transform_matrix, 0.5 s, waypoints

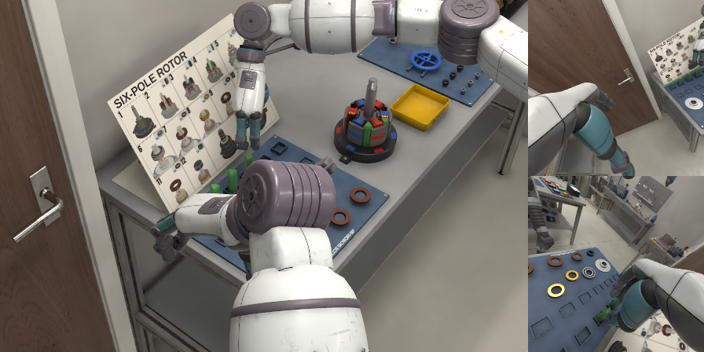R 859 -177 132, -1 1 -100, -31 95 1, 28, tips 22 33 153, 34 82 155, 9 82 154. L 586 358 436, 0 0 -100, -100 0 0, 119, tips 21 14 152, 30 -130 154, 6 -130 154. Camera 219 851 1242, 36 -60 -72, -86 -51 0
right matrix: -0.952 -0.306 -0.006 0.859 -0.306 0.952 0.009 -0.177 0.003 0.011 -1.000 0.132; gripper: 0.028; thumb: 0.022 0.033 0.153; index: 0.034 0.082 0.155; middle: 0.009 0.082 0.154
left matrix: 0.001 -1.000 -0.002 0.586 -1.000 -0.001 0.001 0.358 -0.001 0.002 -1.000 0.436; gripper: 0.119; thumb: 0.021 0.014 0.152; index: 0.030 -0.130 0.154; middle: 0.006 -0.130 0.154

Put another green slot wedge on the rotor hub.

right matrix: -0.934 -0.358 0.000 0.866 -0.358 0.934 0.003 -0.168 -0.001 0.003 -1.000 0.100; gripper: 0.029; middle: 0.009 0.083 0.154
left matrix: -0.001 -1.000 0.000 0.585 -1.000 0.001 0.000 0.357 0.000 0.000 -1.000 0.437
